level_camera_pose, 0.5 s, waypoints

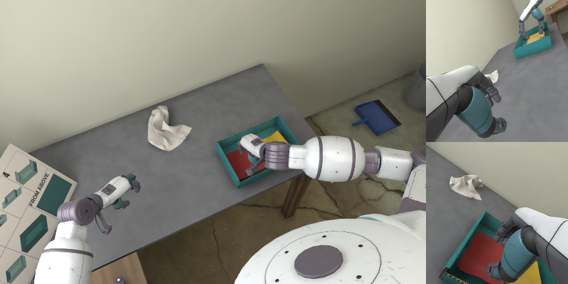R 95 1182 643, -4 100 7, -43 -7 90, 50, tips 21 23 153, 30 94 155, 6 94 155. L -345 1173 489, 12 97 21, -48 24 -84, 37, tips 22 -29 153, 30 -87 155, 6 -87 154. Base. Camera 2007, -3 85 52, 100 4 0
R524795411496600507457493590050t500500500i500500500m500500500 L414793372512597521452524416037t500500500i500500500m500500500 B500500500

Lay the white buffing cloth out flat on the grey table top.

R524789411498600503457496590051t500499500 Li500500501
